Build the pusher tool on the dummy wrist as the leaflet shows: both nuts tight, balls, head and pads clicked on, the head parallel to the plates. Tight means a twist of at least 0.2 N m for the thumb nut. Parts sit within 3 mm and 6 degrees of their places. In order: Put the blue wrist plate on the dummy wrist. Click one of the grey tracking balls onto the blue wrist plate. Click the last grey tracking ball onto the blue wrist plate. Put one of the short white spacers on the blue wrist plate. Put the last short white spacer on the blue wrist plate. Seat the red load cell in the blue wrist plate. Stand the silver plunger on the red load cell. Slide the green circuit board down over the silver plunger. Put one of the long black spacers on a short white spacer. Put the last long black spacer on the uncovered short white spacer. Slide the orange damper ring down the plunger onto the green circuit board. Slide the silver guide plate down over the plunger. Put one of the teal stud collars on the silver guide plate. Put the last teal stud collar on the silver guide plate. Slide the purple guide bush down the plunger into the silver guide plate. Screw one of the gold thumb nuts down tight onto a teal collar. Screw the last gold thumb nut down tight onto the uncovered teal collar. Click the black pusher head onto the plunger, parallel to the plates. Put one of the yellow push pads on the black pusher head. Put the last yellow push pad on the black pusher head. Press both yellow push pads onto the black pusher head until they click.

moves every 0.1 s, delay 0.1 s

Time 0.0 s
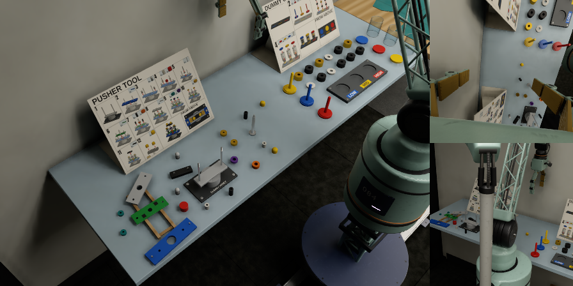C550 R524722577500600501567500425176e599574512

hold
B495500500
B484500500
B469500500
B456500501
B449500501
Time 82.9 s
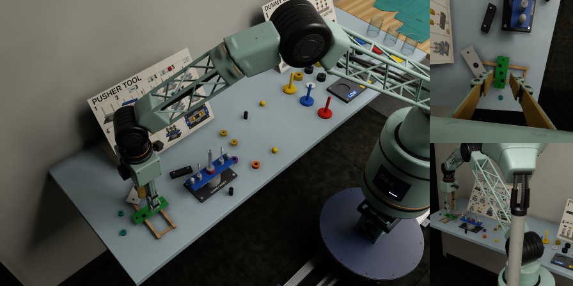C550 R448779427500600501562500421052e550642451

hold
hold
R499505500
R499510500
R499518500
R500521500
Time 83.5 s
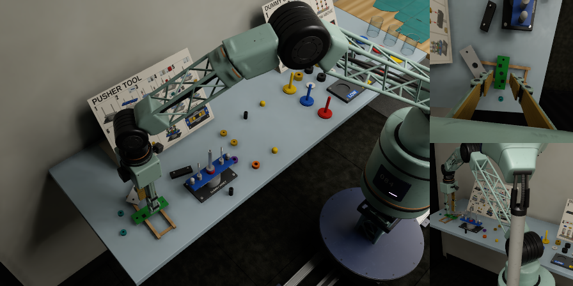C550 R448783427501600501562500421052e549644451

R500520499
R500516499
R499510499
R499506500
R500502500
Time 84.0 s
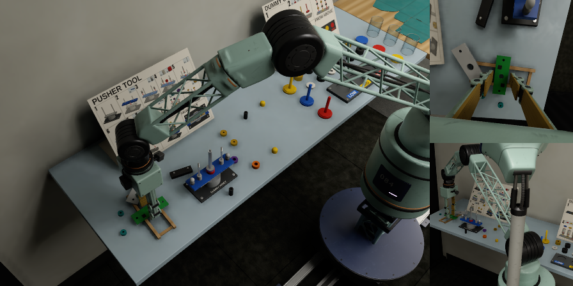C550 R448791427501600501562500421052e547648450

hold
hold
R500500500500500500460
R500500500500500500460
R500500500500500500460
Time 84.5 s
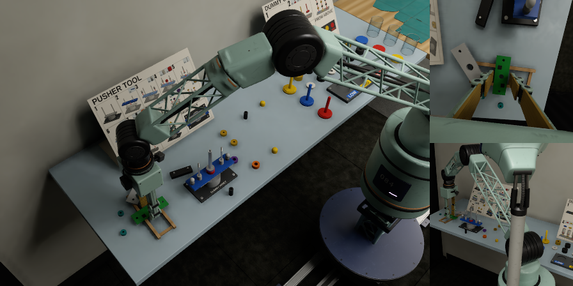C550 R448791427500600501562501421042e547648450

R500500500500500500490
R499500500500500500490
R499500500500500500490
R500500500
hold
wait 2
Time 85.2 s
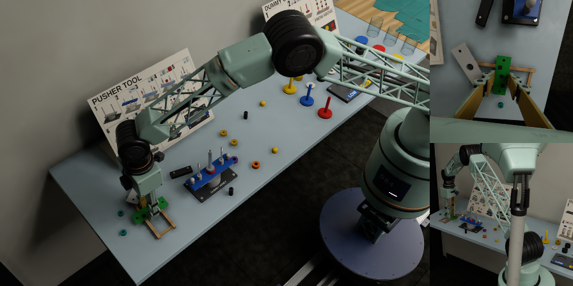C550 R448791427500600501562501421041e547648450

hold
R499493500
R500485501
R503470503500499500500
R508459507
R517455514500499499500
R523459520
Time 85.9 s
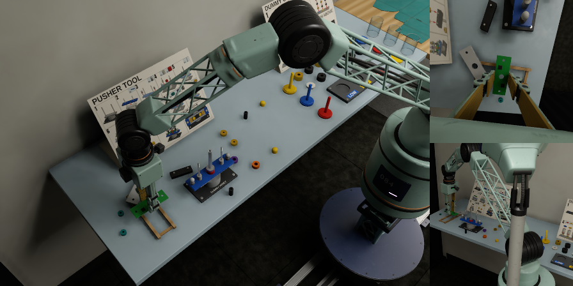C550 R450777429499600501563501422041e554636453

R528467526500499498500
R532473529500499498500
R534477532500499498500
R534476534501499498500
R535476533
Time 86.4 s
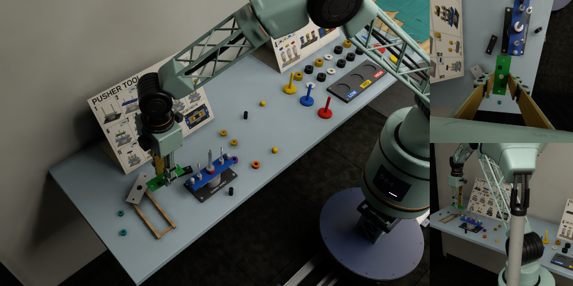C550 R466761444498600500564501423041e570615464

R535476531501499497500
R534477529501498497500
R532479527
R528483524
R524486520
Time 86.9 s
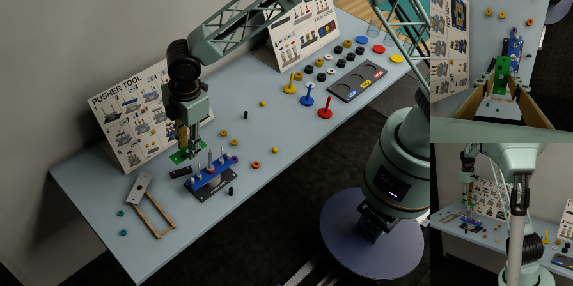C550 R484749460498600500566501425041e585600473

R518492516501499498500
R512497512
R506503506
R502505502
R500505500
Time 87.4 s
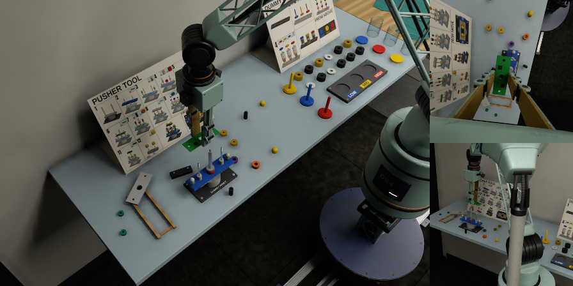C550 R491746466500600500566500425041e589597475

R500502500
hold
hold
hold
hold
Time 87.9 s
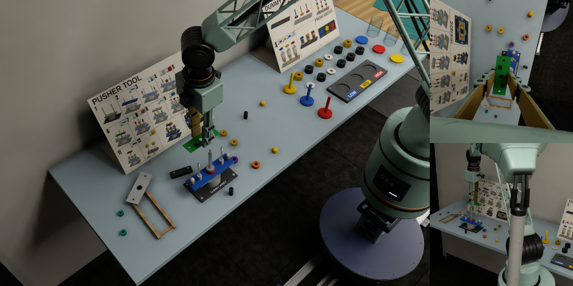C550 R491747466500600501566500425041e589598475

hold
R506501493
R512501486
R516501482
R515502484
R511504489
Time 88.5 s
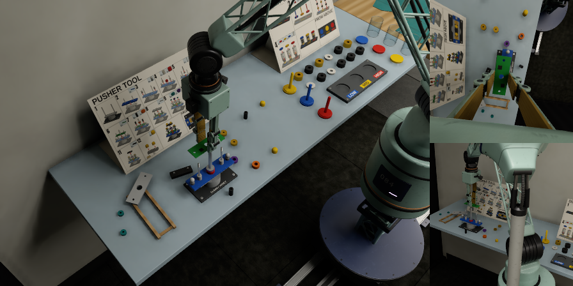C550 R497748460499600501566501425041e592595472

R505505495
R501508499
R500511500
R500514500
R500515500
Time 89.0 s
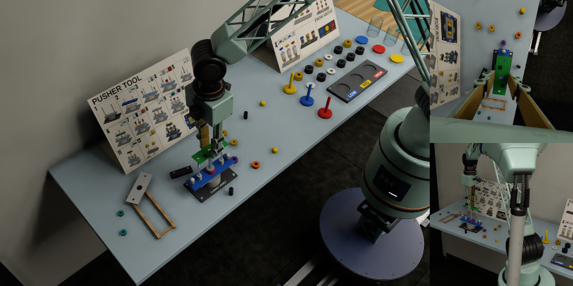C550 R498753458501600501566500425041e590597471

R500514500
R500510500
R500507500
R500507500
hold
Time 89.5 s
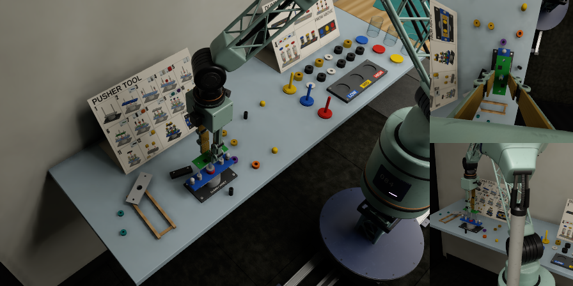C550 R498759458500600501566500425041e588599470

hold
hold
hold
R500507500
R500515500
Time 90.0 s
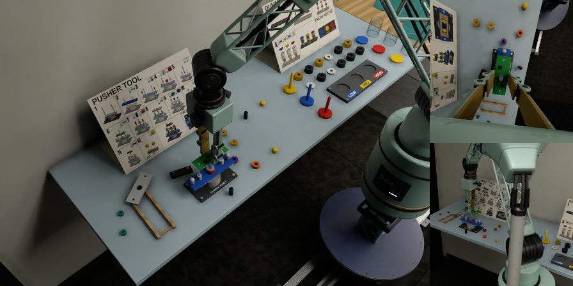C550 R498760458500600501566500425041e587599470

R499525501
R499529501
R499525500
R499518499
R500511499
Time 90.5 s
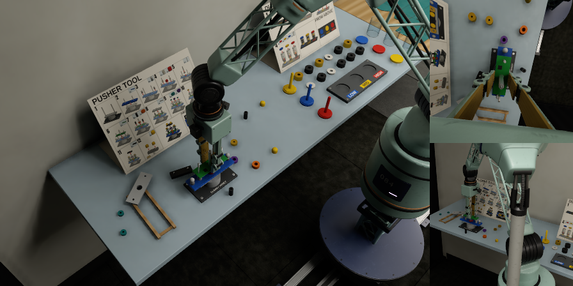C550 R498773458501600501566500425041e580605470

R500508500
hold
R500502500
hold
hold
R500502500500500500515
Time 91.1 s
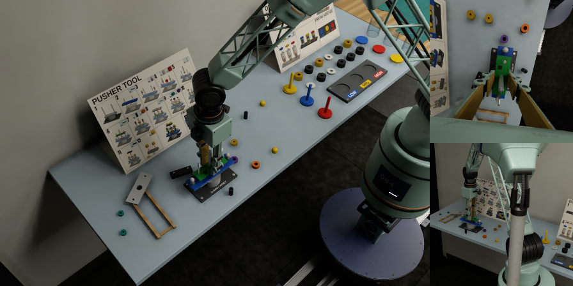C550 R498774458500600501566500425041e579605469

hold
hold
R500501500
hold
hold
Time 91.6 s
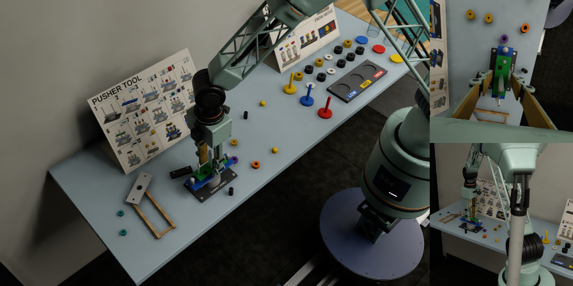C550 R498775458500600501566500425056e579606469

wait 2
R501492500
R501482500
R500467500
R499456500
R503450497
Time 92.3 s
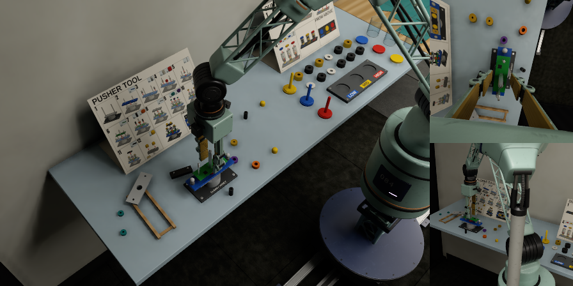C550 R498765458500600501566501425056e586600470

R510452491500500499475
R525466480
R537484470
R536508469
R529527476
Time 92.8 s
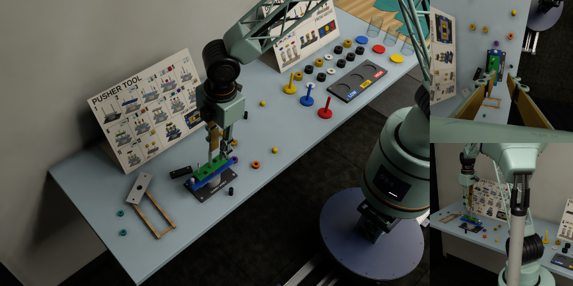C550 R509747449499600501566501425031e601590466

R516542487
R508548495
R502547501
R500539501
R501529500
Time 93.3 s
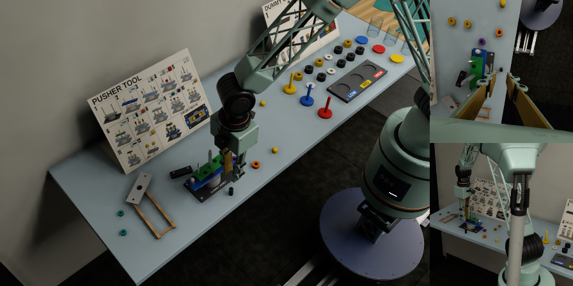C550 R515770444501600501566500425031e590598461

R501522500
R501514500
R500509500
hold
hold
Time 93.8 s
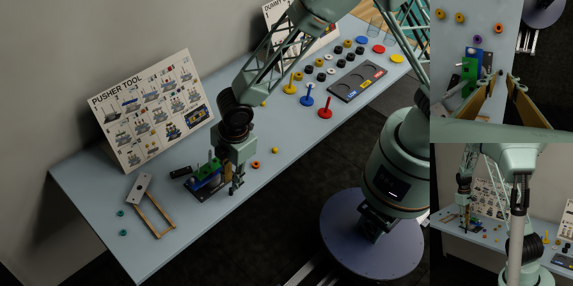C550 R516779444501600501566500425031e586601461

hold
hold
hold
R499505501
R498512502
R498519502
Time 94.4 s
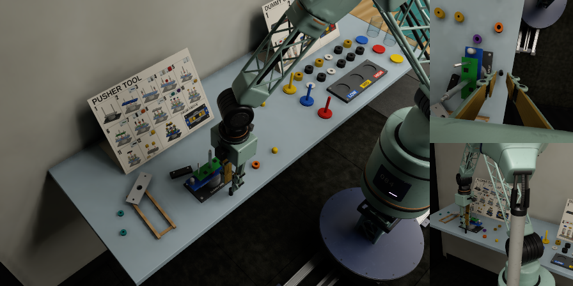C550 R515781445501600501566500425031e584603461

R500522501
R500521500
R500517500
R500511500
R500507500
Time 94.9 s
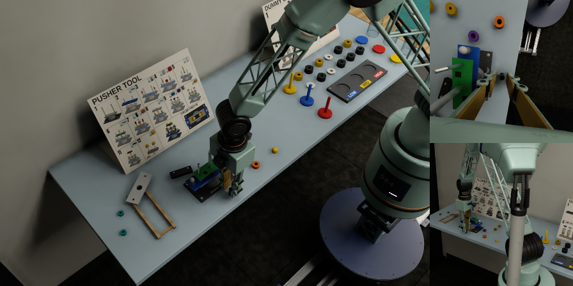C550 R515791445501600501566500425031e578608459

hold
hold
hold
R500500500500500500469
hold
hold
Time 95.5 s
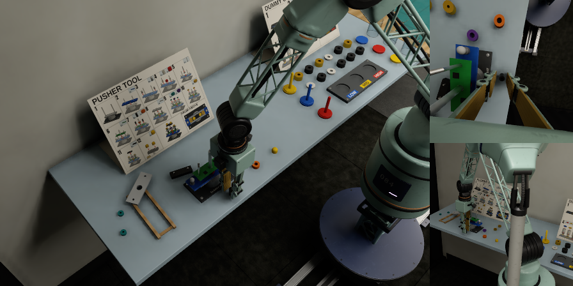C550 R515792445501600501566500425026e578608459

hold
hold
hold
hold
hold
R499491500
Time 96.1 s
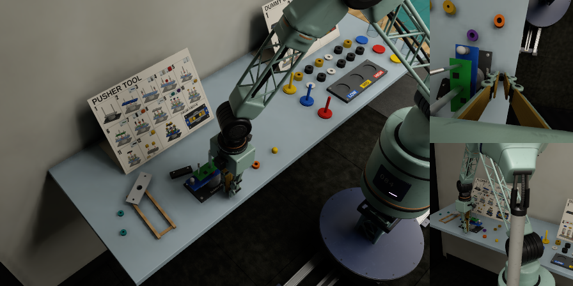C550 R515792445501600501566500425014e578608459

R499480500
R500465500
R501454500
R502448501
R500448502
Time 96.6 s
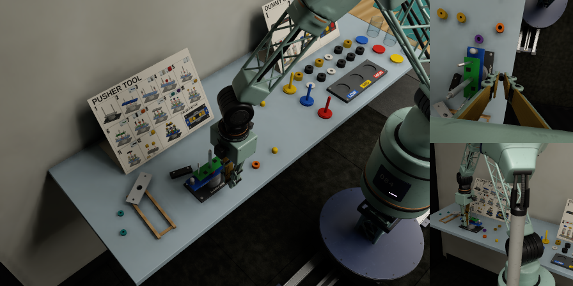C550 R515772445499600501566501425014e590598462

R490448503
R480449504
R467463506
R458480508
R457491508500500500500
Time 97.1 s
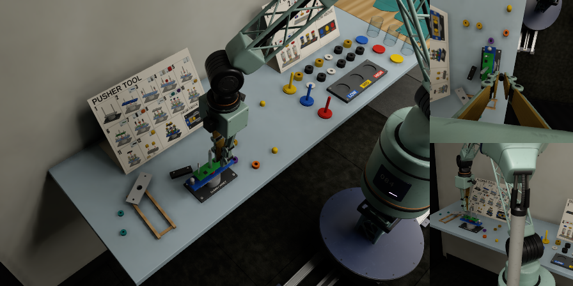C550 R503749448501600501566500425014e594594466

R463496506
R470500504
R477505504
R487508503
R495508501
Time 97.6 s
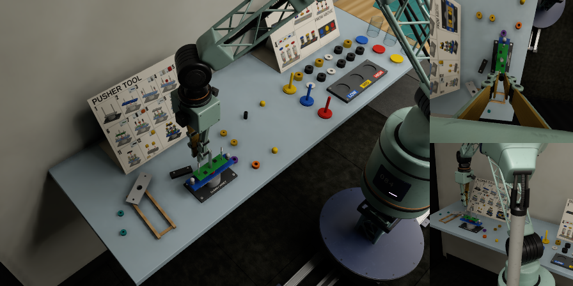C550 R489749450501600501567499425014e586600467

R499505500
hold
hold
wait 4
R500504500
R500508500
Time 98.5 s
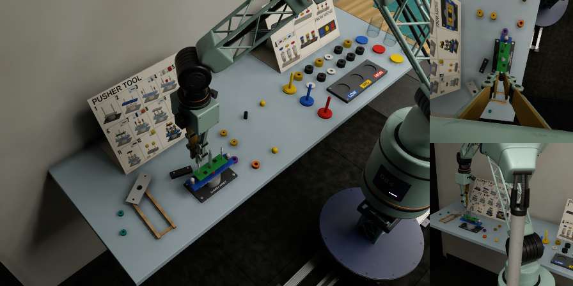C550 R488751450500600501567500425014e585601467

R501509501
R502508501
R501507501
R500507501
hold
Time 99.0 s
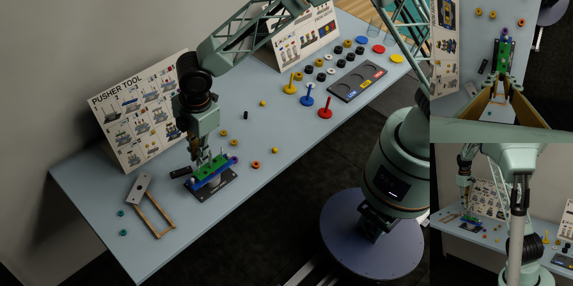C550 R489755450500600500567500425014e583602467

R500502500
hold
hold
R500505500
R500512500
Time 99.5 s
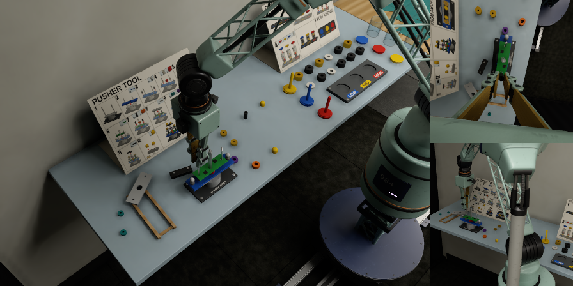C550 R488756450500600500567500425014e583603466

R500522500
R500526499
R499524499
R500517499
R501511500
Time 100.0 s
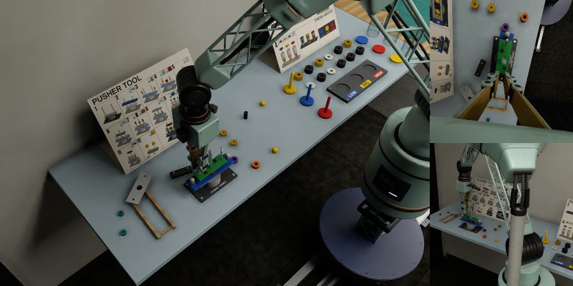C550 R488768450501600501567500425014e577608465

R501508501
R500505501
hold
hold
R500500500500500500515
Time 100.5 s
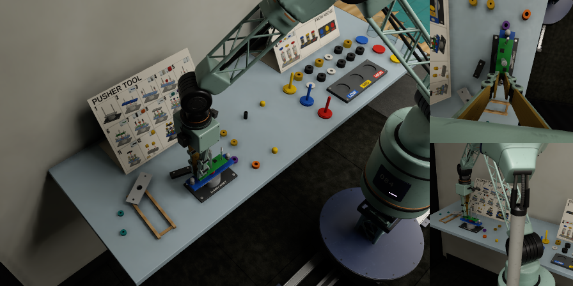C550 R489771450500600501567500425014e576609465

hold
hold
hold
hold
hold
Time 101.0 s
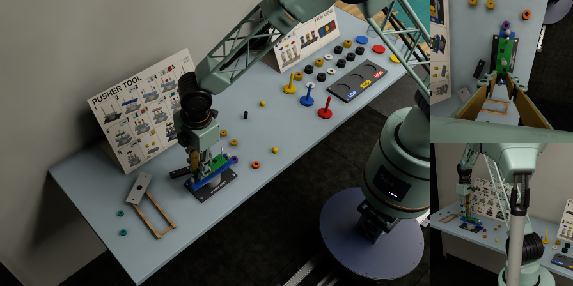C550 R489771450500600501567500425030e576609465

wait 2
R500491500
R499480499
R500464499
R502454500
R505450507
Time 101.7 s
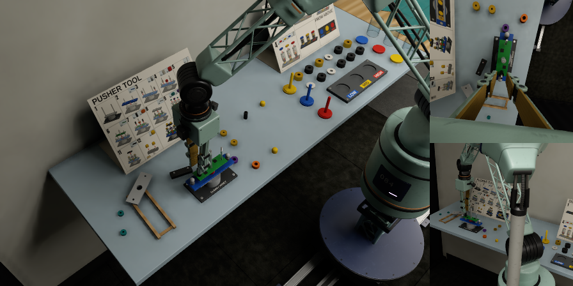C550 R488760450500600500567501425029e580605466

R507455516500500499509
R514474531
R522494543
R526510549
R525517549
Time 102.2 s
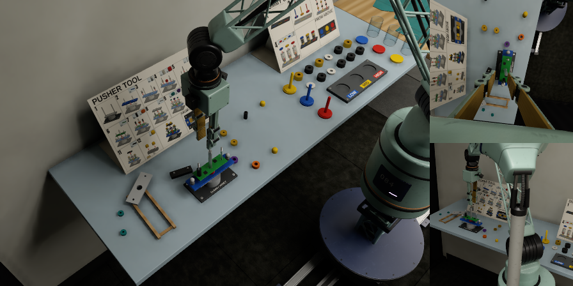C550 R498746467500600500567500425039e594594476

R524520549
R524521550
R525520549
R526519548
R526518548
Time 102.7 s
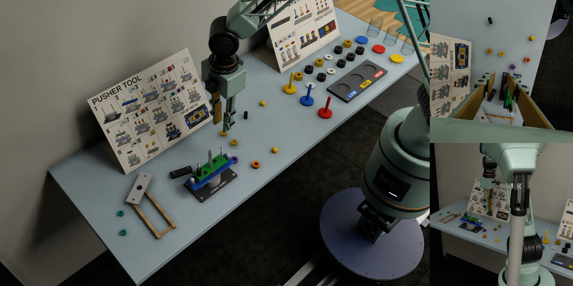C550 R510756491500600499567499425039e596592487

R526519547
R526520546
R526521545
R524520544
R521518542
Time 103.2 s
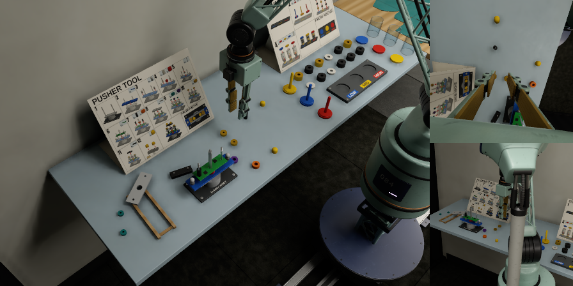C550 R525768518500600499567499425039e598592503

R519516538
R517515533
R513515525
R509514517
R504512508
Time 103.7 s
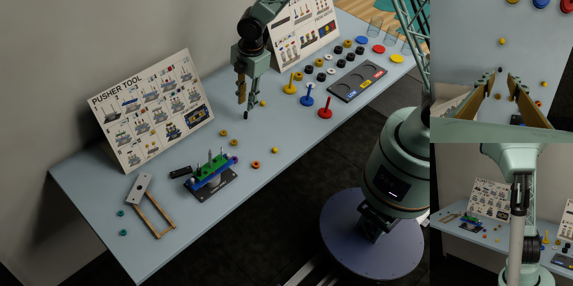C550 R533776534500600499567499425039e597595513

R500509502
R499506500
hold
R500500500
hold
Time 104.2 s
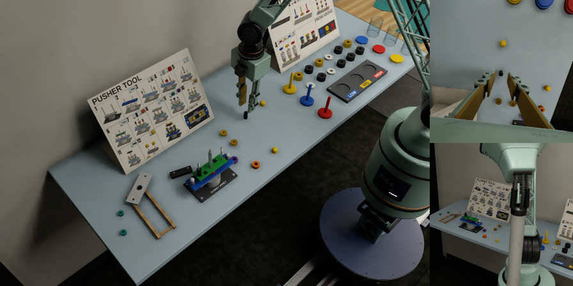C550 R533779535501600500567500425038e595596514

hold
hold
R499505500
R499511500
R498519500
R498522501
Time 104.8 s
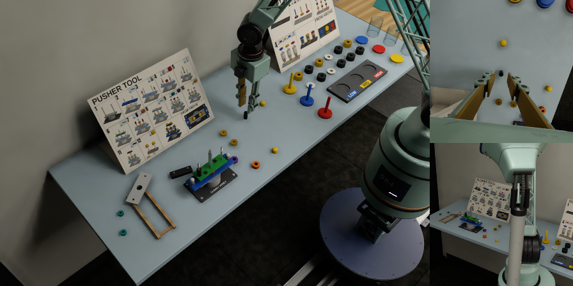C550 R532782535501600500567500425039e591599515

R498520501
R500516500
R500510499
R501507500
R501503500
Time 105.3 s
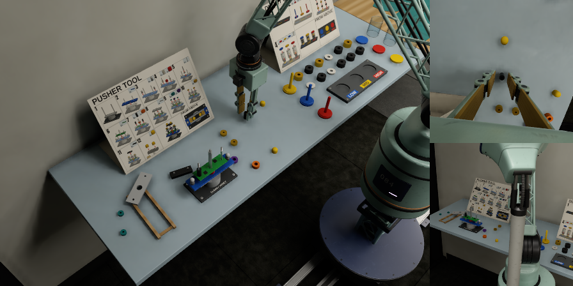C550 R532791535501600500567500425039e586604517

hold
hold
R500500500500500500462
hold
hold
